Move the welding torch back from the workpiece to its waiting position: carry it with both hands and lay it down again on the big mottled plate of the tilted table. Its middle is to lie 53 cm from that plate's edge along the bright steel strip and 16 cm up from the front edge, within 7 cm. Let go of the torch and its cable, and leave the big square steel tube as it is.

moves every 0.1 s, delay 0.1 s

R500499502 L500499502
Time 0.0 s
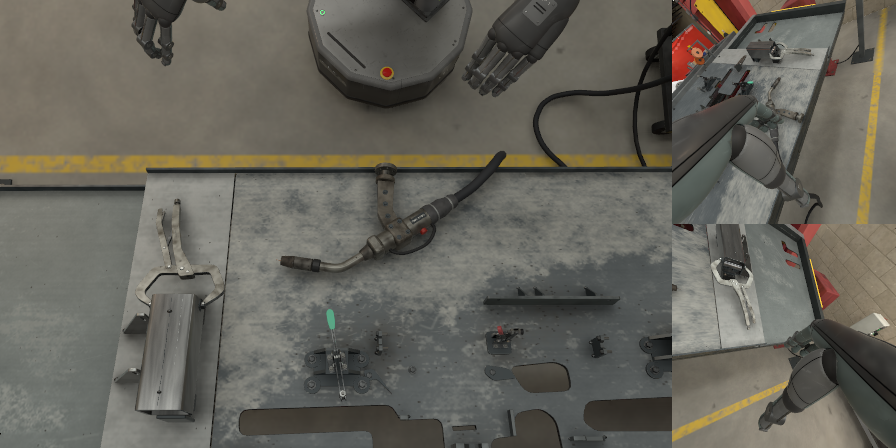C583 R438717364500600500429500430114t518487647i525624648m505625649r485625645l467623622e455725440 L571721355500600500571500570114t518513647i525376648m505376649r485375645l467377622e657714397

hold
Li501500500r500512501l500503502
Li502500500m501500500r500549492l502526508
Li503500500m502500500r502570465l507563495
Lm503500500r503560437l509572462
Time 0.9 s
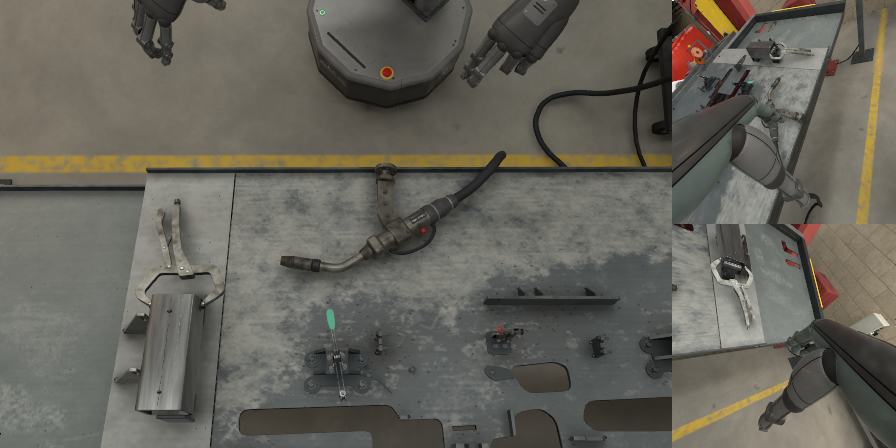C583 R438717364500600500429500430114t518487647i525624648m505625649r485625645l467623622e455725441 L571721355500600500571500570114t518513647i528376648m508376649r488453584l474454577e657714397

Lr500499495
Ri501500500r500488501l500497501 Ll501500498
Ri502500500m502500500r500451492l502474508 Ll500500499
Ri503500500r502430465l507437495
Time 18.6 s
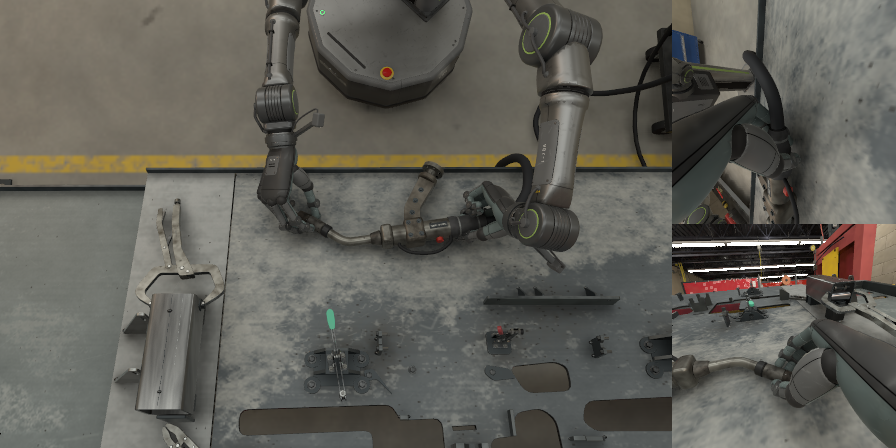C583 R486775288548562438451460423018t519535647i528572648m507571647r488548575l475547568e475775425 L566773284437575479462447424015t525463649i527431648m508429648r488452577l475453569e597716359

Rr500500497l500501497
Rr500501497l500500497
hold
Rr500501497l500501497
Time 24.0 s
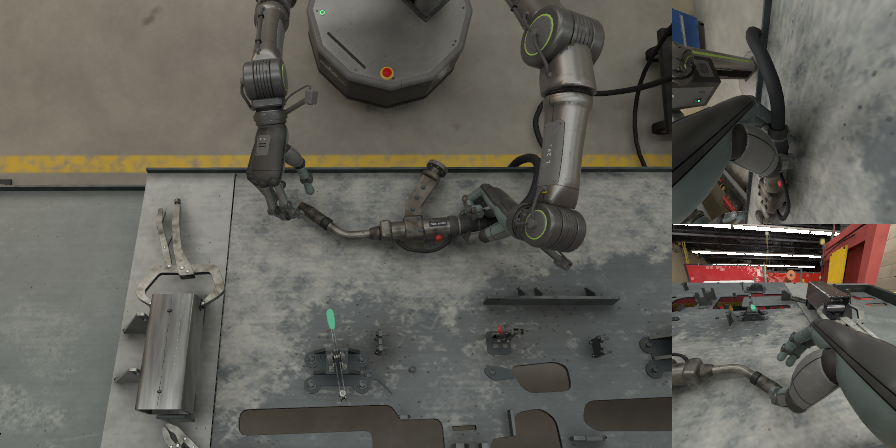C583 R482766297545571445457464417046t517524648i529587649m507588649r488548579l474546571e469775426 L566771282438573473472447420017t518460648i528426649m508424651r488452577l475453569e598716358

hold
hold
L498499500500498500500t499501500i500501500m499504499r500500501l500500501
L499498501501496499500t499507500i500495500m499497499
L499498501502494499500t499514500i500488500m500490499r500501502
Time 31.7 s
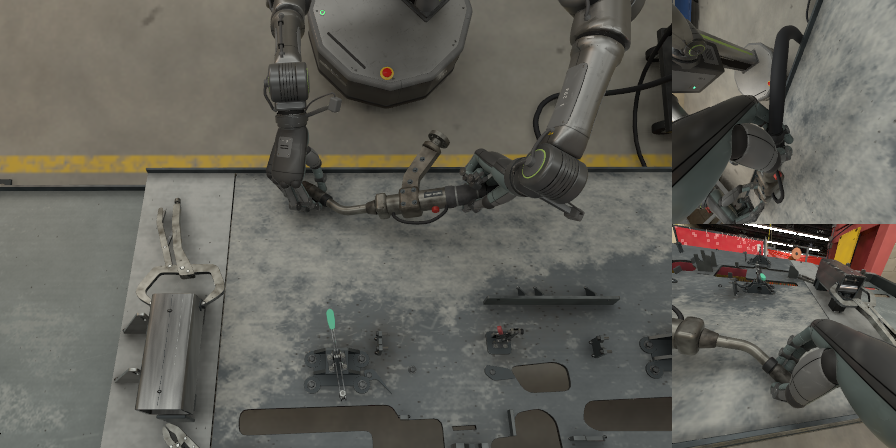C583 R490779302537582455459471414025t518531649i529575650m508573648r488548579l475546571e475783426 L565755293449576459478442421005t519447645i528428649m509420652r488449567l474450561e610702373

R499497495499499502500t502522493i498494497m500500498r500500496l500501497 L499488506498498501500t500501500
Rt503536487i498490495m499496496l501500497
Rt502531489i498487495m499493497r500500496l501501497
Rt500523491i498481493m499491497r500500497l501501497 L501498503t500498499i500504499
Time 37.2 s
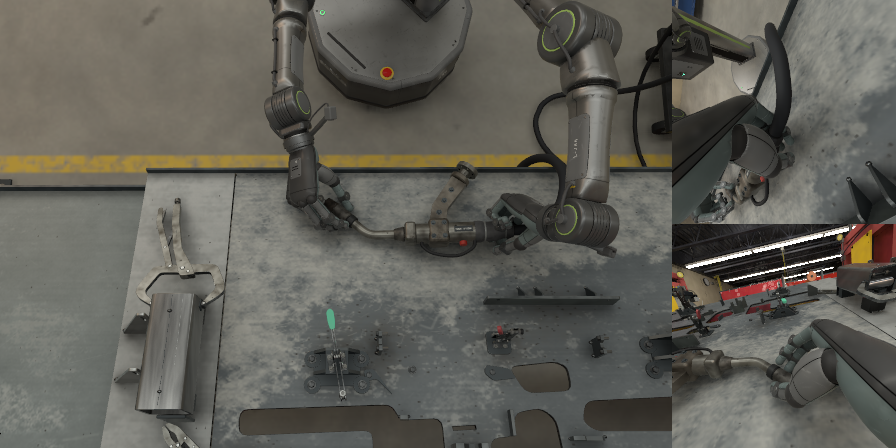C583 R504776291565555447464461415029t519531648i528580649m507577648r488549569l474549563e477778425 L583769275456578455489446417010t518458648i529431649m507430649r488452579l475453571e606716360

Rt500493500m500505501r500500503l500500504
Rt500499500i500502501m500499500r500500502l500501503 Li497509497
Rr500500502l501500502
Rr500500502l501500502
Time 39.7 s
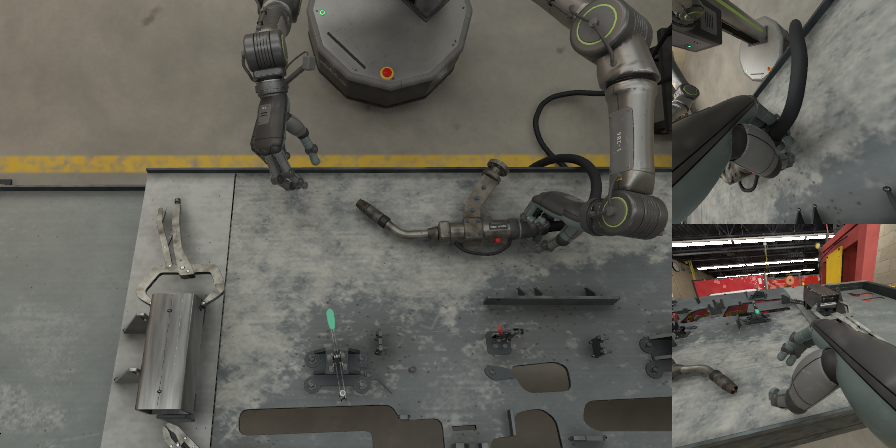C583 R485766313551564443455463419049t518522648i528589649m507589649r488548579l474546571e468799429 L604769276471580448514450415010t518458648i528430650m507429649r488452579l475453571e622719363

L524500509503490500500m500503499
L519500509503492499500
L515499508503494499500
Li499506498m500504499r501500499
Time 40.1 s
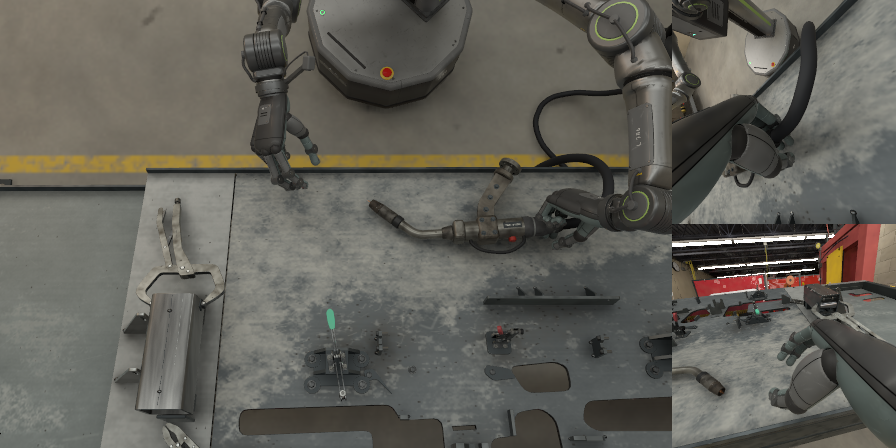C583 R485766313552564443455463419049t518522648i528589649m507589649r488548579l474546571e468799429 L612770278476581447524452416010t518458648i528431649m508428650r488452579l475453571e630721365

hold
Li499505498m500505499
L502498505m500505498
R500498502 Lr499500500
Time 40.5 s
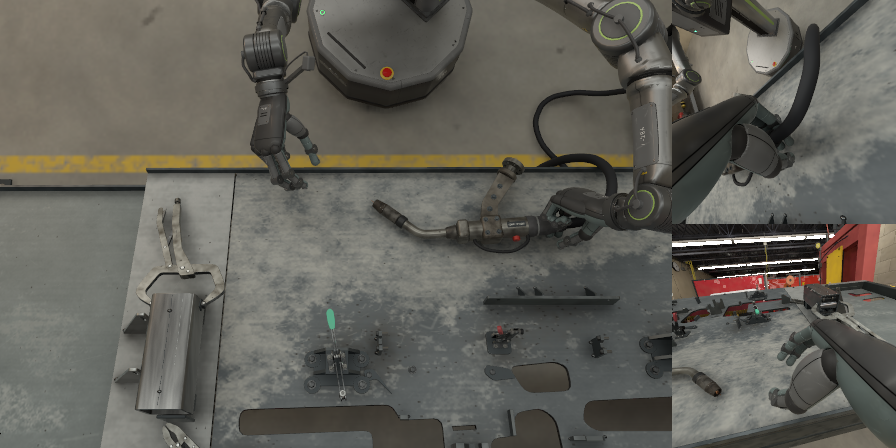C583 R485766313552564443455463419049t518522648i528589649m507589649r488548579l474546571e468799429 L615770278478582447527453416010t518458648i528432649m508429650r489452578l475453571e631722365

hold
Li500504498m499505498
hold
R500499501 Li500503499
R499500501 Lm499506498
Lr500501501
Li499502500
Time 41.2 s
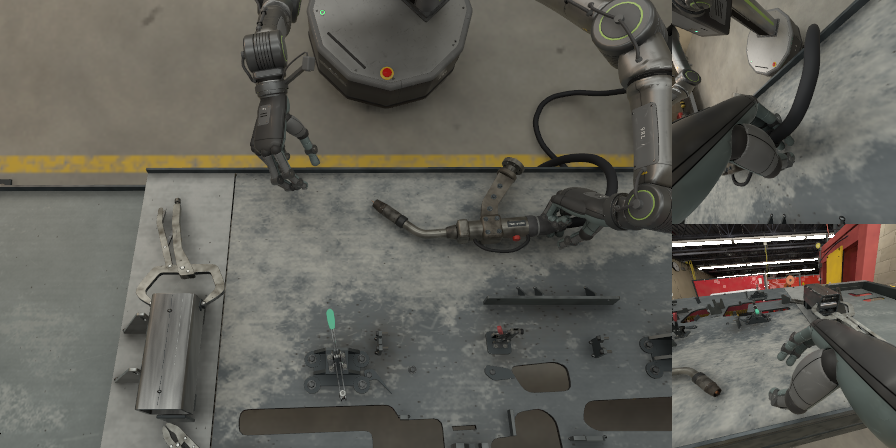C583 R485766312552564443455463419049t518522648i528589649m507589649r488548579l474546571e467799429 L615770278479582447527453416010t518458648i529432648m508429650r488452578l475453571e631722365

hold
R500498501 Li499502500m500507497
Li499502500r500499500
L501498504501499500500t500498501i500501500m500503499
L502498505502496500500t500496501i500500499m499502500
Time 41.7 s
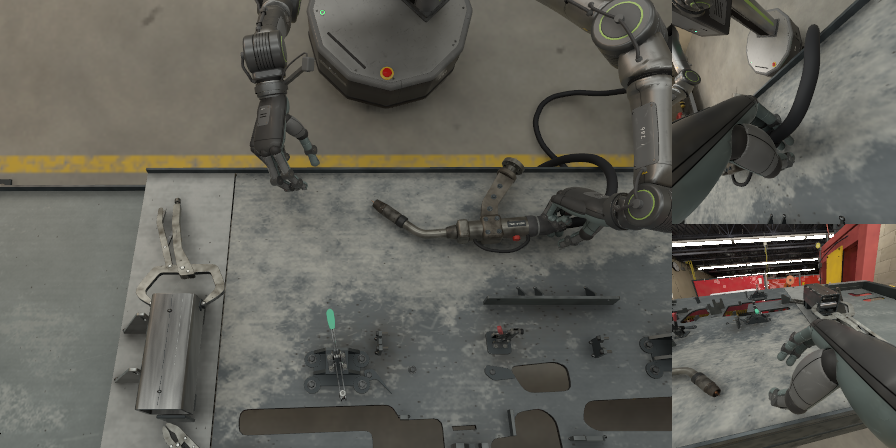C583 R485766312552564443455463419049t518522648i528589649m507589649r488548579l474546571e467799429 L615770278479582447527453416010t518458648i528430649m508429649r488453579l475453571e631722365

L503498506503492500500t500495500i500500499m499501500
L504499507504489501500t500494500i500501500
L504499507504487501500t500494499i500499500r500500499
L504499507505486501500t500495500m500505498
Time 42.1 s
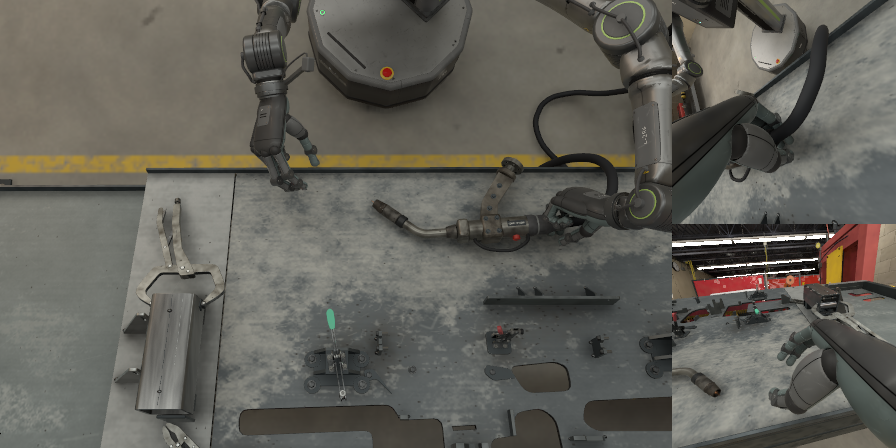C583 R485766312552564443455463419049t518522648i528589649m507589649r488548579l474546571e467799429 L616770279483583447534455418008t518452648i529428650m508425651r488452579l475453571e632722366

L505499508505485500500t500494500
R500499502 L505499508506484500500t500496500
L506500508506484501500t501494497i499504499m499509496r500500499l500500499
L506500508506485501500t502484492i498509497m498515494r500500497l500500497
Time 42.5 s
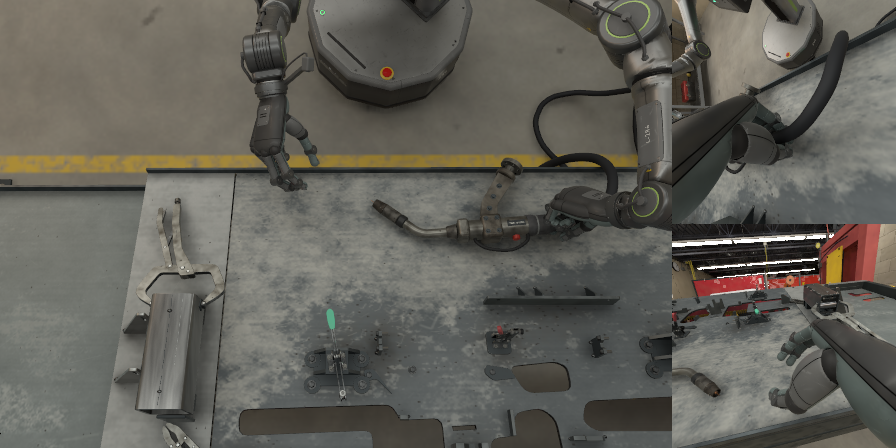C583 R485766312552564443455463419049t518522648i528589649m507589649r488548579l474546571e467799429 L618771280492586449548459423003t518446648i528428649m509423651r488452579l475453571e634723366

L506500509506485502500t504473486i497515495m498522491r500500496
L507501509506484502500t505470485i498514495m498522491l501500497
L508503509507483501500r500500496l501499497
L508503508507483500500t506471485
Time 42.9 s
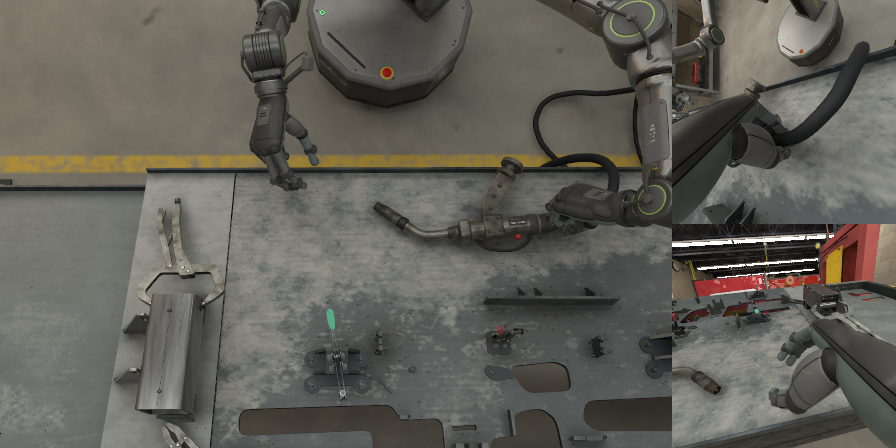C583 R485766313552564443455463419049t518522648i528589649m507589649r488548579l474546571e467799429 L620771283497589454561465429000t515445646i528436647m508427650r488451577l475453567e638726367

R500499501 L508504507507483500500r500500496l500499497
L507504506507484500500l500500497
L507504506506485499500r500500497l500500497
L506504505506486498500l500499497
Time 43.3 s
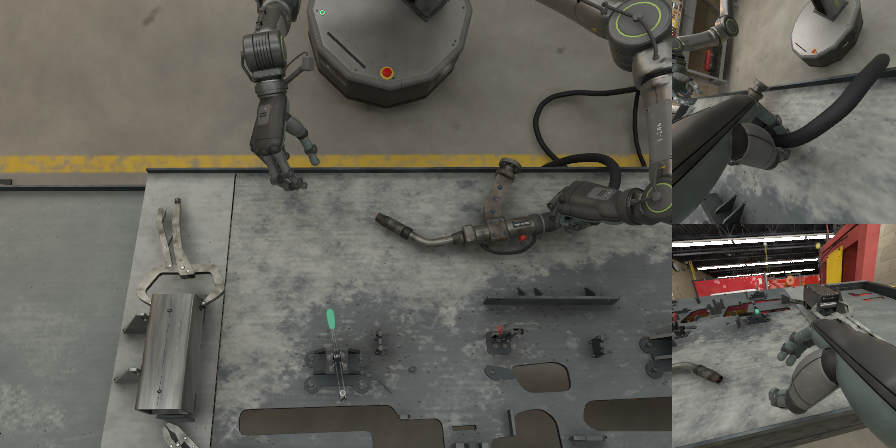C583 R485766313552564443455463419049t518522648i528589649m507589649r488548579l474546571e467799429 L621771285499591459570471435000t513446646i527438646m508427650r488450576l475452564e640728367

L506504505505488497500i498507497r500500497
Ll500499498
L504502503r500500497l500499498
Lr500500497l500499499
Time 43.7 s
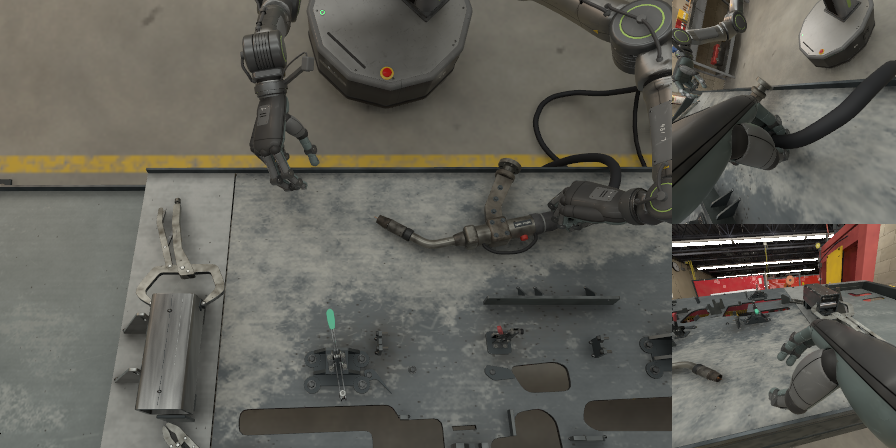C583 R485766312552564443455463419049t518522648i528589649m507589649r488548579l474546571e467799429 L622772285500592461574474438000t513446646i527438646m509427650r488450575l474451561e642730367

Lr499500497
Lr499500497
L502500503r499500497
Lr499499497
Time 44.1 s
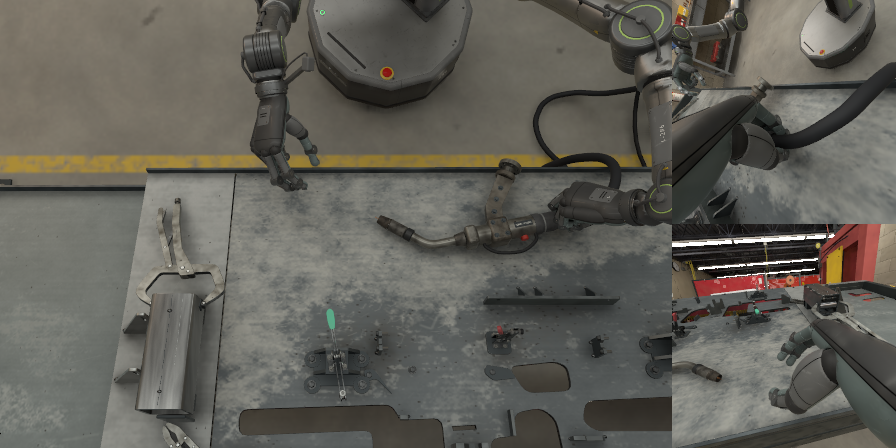C583 R485766312552564443455463419049t518522648i528589649m507589649r488548579l474546571e467799429 L622773285501593462574474438000t513446646i527439646m509427650r488450571l474450561e641729367

Lr500499497
L502499503501495497500r500499497
L502498503r500499497
L503496503501494498500
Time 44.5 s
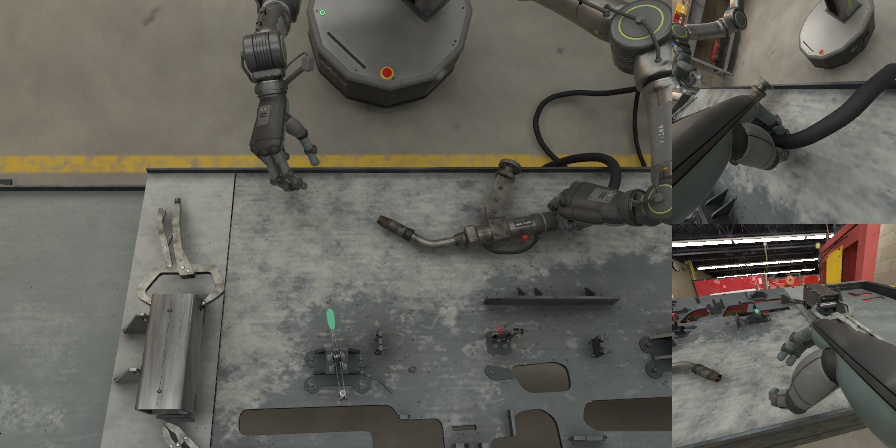C583 R485766312552564443455463419049t518522648i528589649m507589649r488548579l474546571e467799429 L623773285502593462574473439000t513446646i527439646m509427650r488449568l474450561e641729367

L503492503502493499500
L504489502502491500500
L505486501502489501500
L505486501502488502500
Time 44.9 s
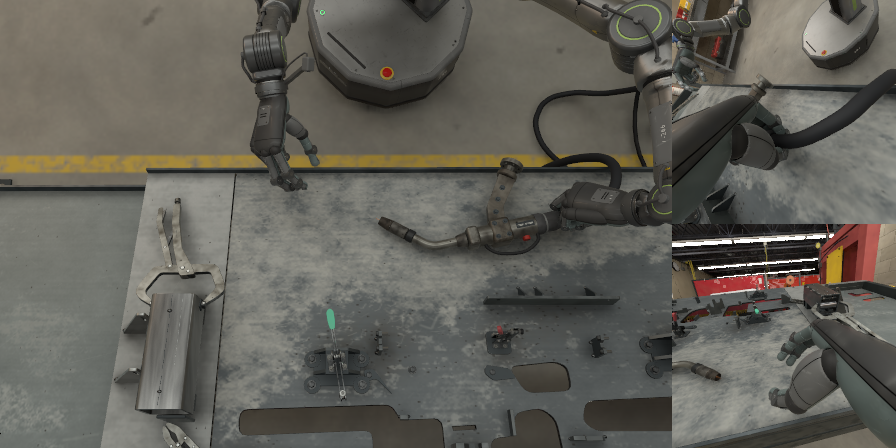C583 R485766312552564443455463419049t518522648i528589649m507589649r488548579l474546571e467799429 L624771285504593464578475442000t512444645i527438646m509426650r488448567l474450560e640728367

L505485500502488502500
L504487500502489502500
L503488499501490502500
R500499502 L502491500501491503500
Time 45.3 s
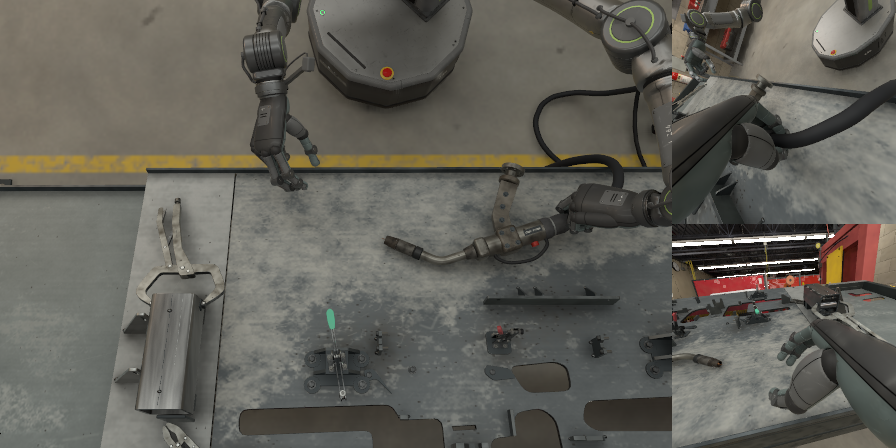C583 R485766312551564443455463419049t518522648i528589649m507589649r488548579l474546571e467799429 L626768285505594467582477448000t512443645i527438646m509426650r488448567l474450560e637726366

L502493500500492502500
Lt510473487
R500498502 L500495502500495501500
hold
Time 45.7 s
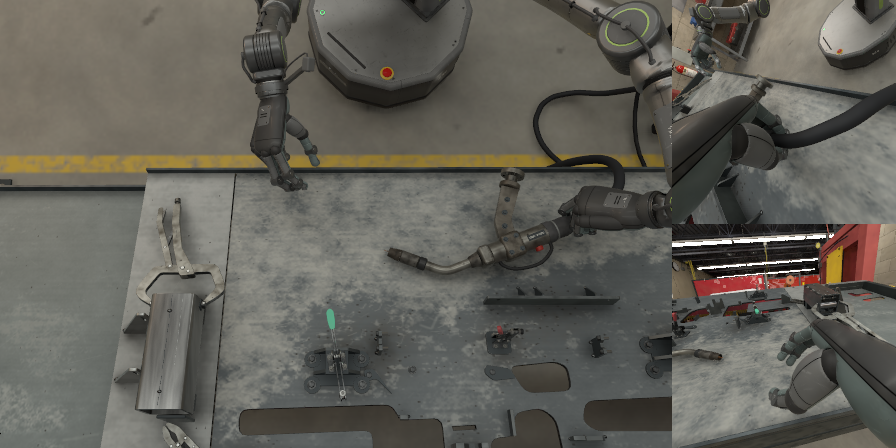C583 R485766312551564443455463419049t518522648i528589649m507589649r488548579l474546571e467799429 L626768284505594468585479452000t512443645i527438646m509426650r488448567l474450560e636726365

hold
hold
L498498503500501500500t510474487m497520491
L498501504500505500500t508488495i500498500m498510495r500501502l501501502
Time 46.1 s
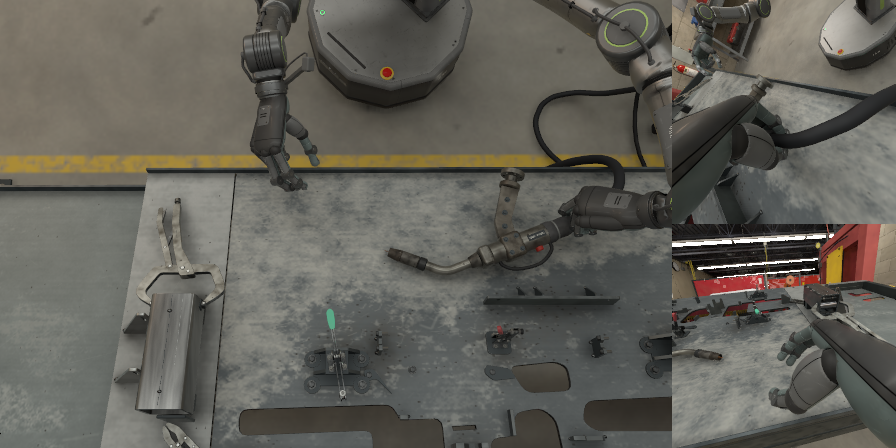C583 R485766312552564443455463419049t518522648i528589649m507589649r488548579l474546571e467799429 L626768284505595468585479452000t512443645i527438646m509426650r488448567l474450560e635726365

L497504505500510499500t506518503i501486503m499492499r500501504l501501504
L496507506500513499500t503539503i503470503m500481500r500505508l501503508
L496508508501515498500t503541503i502475502r500503510l500502505
L496508508501517498500t501528501i500479501m498485499
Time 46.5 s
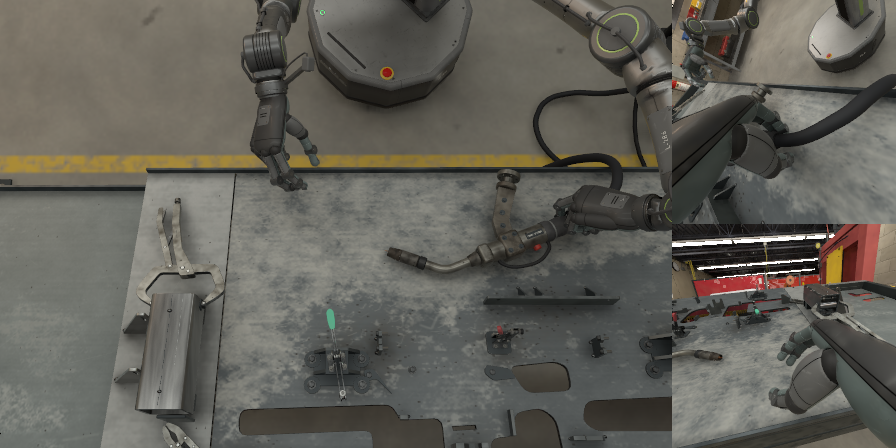C583 R485766312551564443455463419049t518522648i528589649m507589649r488548579l474546571e467799429 L626770284502595467578478441036t516467648i529418649m510410650r488452573l475453566e632726363

L495506509501517497500t502510500i499491500m497493498r500499504l500500502
L495506510501517497500m497497498
L496505510502516498500m497502498
L497503509502514499500m498504499l500500502
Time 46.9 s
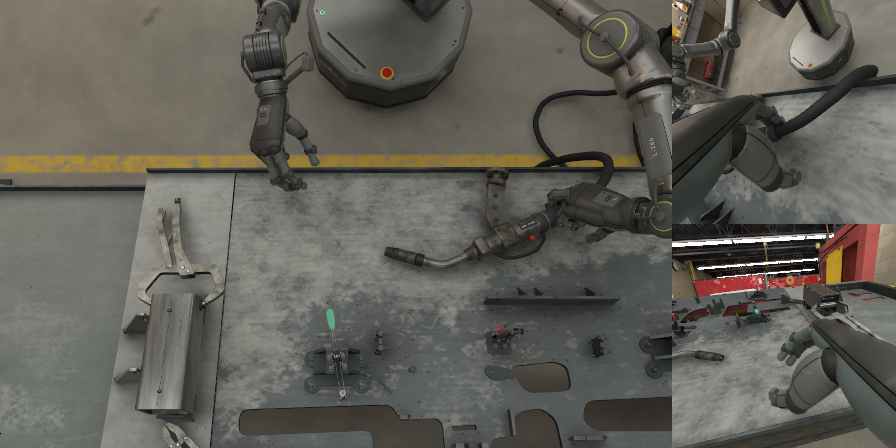C583 R485766312551564443455463419049t518522648i528589649m507589649r488548579l474546571e467799429 L624773286499595468563475427067t518485648i528403649m508397649r488452579l474453569e629726361

L498502508501512499500m498505499
L498501508501509499500m499506500
Li499503501m500507500l501500501
Lm501507500
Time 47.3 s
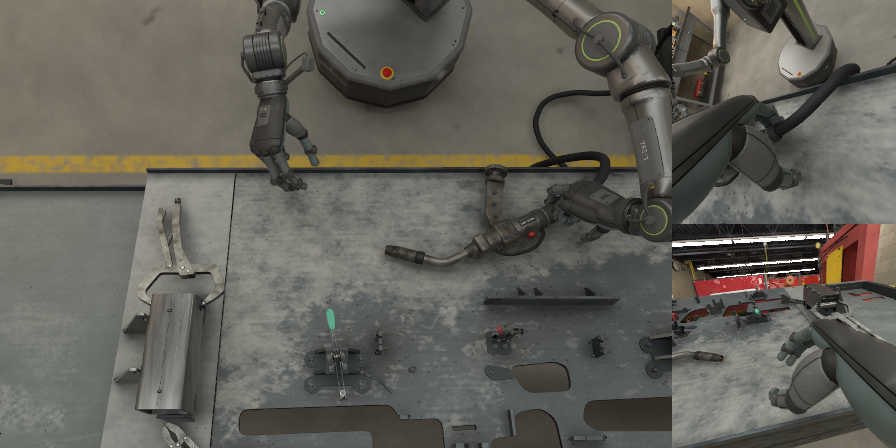C583 R485766312552564443455463419049t518522648i528589649m507589649r488548579l474546571e467799429 L623774287496595469552475418065t518485648i528403649m506400649r488452579l474453571e626725361

L500499505501501500500m501507499
Li500503500
Lm501506499
Li500502499m501506499
